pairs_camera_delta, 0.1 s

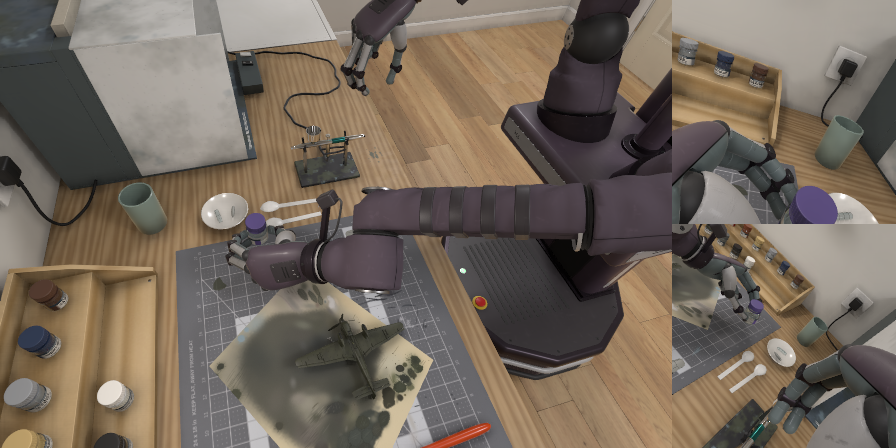R 77 -267 726, -2 60 80, -86 39 -32, 45, tips 15 12 140, 23 71 141, 6 72 140, -9 32 70, -22 31 62. L -137 20 675, -40 -27 88, 89 -37 29, 30, tips 14 -17 140, 24 -62 140, 6 -61 141, -10 -36 58, -23 -36 52. Camera 634, 2 -60 -80

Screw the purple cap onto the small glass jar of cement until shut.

R: position x=-4 y=-14 z=+7 rotation rx=+0.2 ry=+0.1 rz=+0.0 grip=-1 thumb thumb_x=+0 thumb_y=+0 thumb_z=+0 index index_x=+0 index_y=+0 index_z=+0 middle middle_x=+0 middle_y=+0 middle_z=+0 ring ring_x=+0 ring_y=+0 ring_z=+0 little little_x=+0 little_y=+1 little_z=-1 | L: position x=-44 y=+21 z=+23 rotation rx=-0.6 ry=-1.3 rz=-1.8 grip=-15 thumb thumb_x=+4 thumb_y=-34 thumb_z=-9 index index_x=-3 index_y=+17 index_z=-7 middle middle_x=-1 middle_y=+16 middle_z=-7 ring ring_x=+0 ring_y=+0 ring_z=+0 little little_x=+0 little_y=+0 little_z=+0
